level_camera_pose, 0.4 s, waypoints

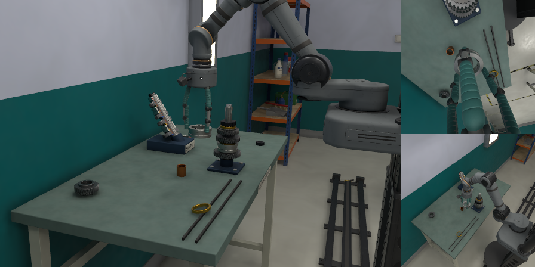R 5 319 1334, -1 100 0, 100 1 -2, 76. Base. Camera 516, 1 25 97, 100 -2 0
R501580583499600500600501498076 B500500500

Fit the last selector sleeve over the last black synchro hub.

R520552606500600500599500486066
